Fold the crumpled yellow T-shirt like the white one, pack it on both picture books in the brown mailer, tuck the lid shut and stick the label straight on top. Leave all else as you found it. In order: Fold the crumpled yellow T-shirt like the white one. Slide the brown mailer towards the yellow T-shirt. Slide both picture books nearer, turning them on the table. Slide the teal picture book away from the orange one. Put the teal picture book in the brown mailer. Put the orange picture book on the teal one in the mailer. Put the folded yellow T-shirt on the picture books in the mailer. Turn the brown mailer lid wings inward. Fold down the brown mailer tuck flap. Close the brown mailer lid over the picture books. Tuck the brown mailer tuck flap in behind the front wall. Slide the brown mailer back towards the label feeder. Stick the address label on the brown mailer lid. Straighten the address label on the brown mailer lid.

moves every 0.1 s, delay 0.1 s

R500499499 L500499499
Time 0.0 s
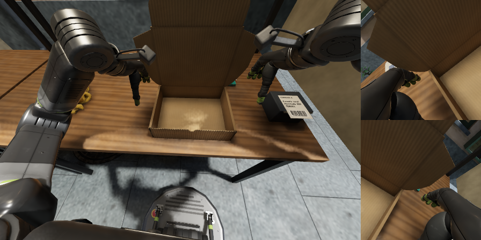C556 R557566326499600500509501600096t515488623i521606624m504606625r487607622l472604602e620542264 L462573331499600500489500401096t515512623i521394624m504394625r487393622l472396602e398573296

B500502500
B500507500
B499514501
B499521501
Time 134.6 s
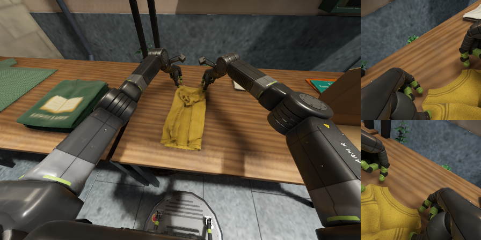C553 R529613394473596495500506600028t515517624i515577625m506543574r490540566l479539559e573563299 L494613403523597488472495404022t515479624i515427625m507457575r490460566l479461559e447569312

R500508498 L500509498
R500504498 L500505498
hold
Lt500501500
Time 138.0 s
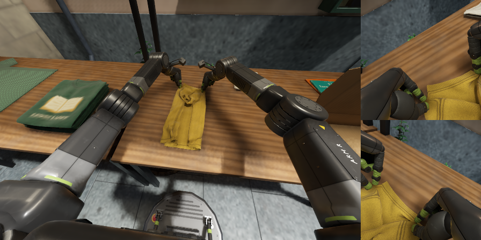C553 R529615395473596495501506600000t516532625i517548625m506543570r490540562l479539556e572565299 L495616403523597488472495404000t515464625i516448626m507457568r491460560l479460555e449570312

R501501499i502488495m500500497r500500497l500500498 Lm500500497r499499498l500500498
Rm500500497l500500498 Lm500500497l500499498
Rm500500497r500501498l500501498 Lr499499499
Rm500500497r500501498l500501498 Lm500499498r500499499
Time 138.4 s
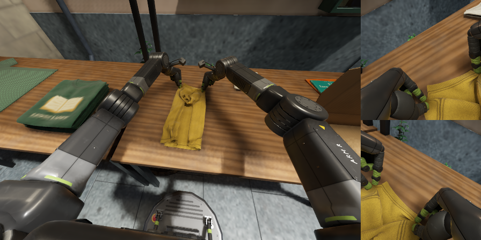C553 R529615395473596495501506600000t515533625i517549625m506543566r491540559l479539553e572565299 L495616403523597488472495404000t515464625i516448626m507457565r490460558l479459552e449570312

Lr500499499l500499499
Rt501516495i503485494m500501498r499501499l500501499 L499500498t501483495i503515495
R501500499l500501499 L499499498i503515494m500499499r500499499
R501499498r499501499 Lr500499499
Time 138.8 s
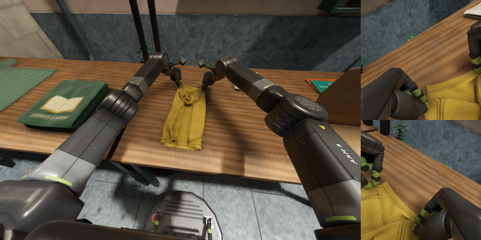C553 R529615395473596495501506600000t515533625i517549625m506544563r490541557l478541552e572565299 L495615403523597488472495404000t515464625i518448626m507456563r490459557l478458551e449570312

Rt501517495i503485494r500502499 L500499498t501481494i501516493r500498499
Li500516493
Rm500501500 Lt501481494
Rt501518495
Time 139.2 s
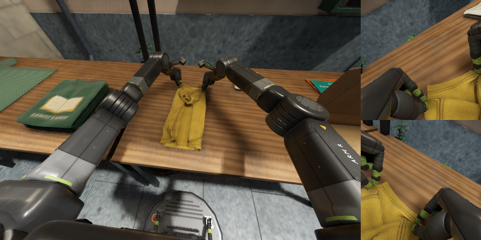C553 R529615394473596495501506600000t515532625i517548624m506545563r490543556l478541551e573564299 L495615403523597488472495404000t515462625i518447626m507455562r490457556l478458551e448570312

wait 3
R500497499 L500496498
R500490499501500499500e495491499 L500489498e504486499
R500482499e491483497 L499481498e510472497
R499479498e487479496 L500478498e517463495
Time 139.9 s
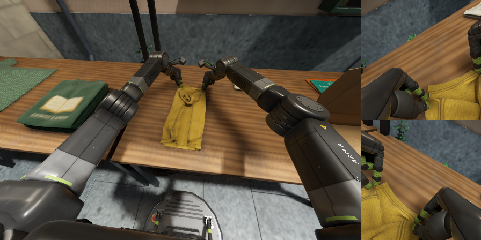C553 R530615394473596495501506600000t515532625i517548624m506545563r490543556l478541551e573564299 L495615403523597488472494404000t516462625i520447626m507455562r490457556l478458551e448570312

R499487497e486486497 L500486497e520468495
L500497497e515481497
R500502499 Le508493499
hold
